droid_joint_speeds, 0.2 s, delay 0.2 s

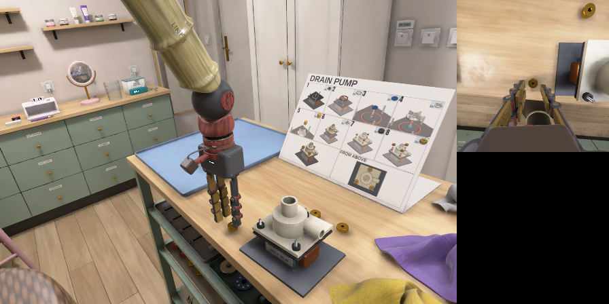R joints -9 14 36 100 0 29 4, 529 76 47, 1 0 -100, 8 -100 0, 35. Torso joints 255. Camera 209 -385 466, 54 73 -42, 77 -63 -11

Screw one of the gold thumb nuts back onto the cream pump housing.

[0.00, 0.06, 0.03, -0.03, 0.00, -0.07, 0.00, 0.73, 0.000]
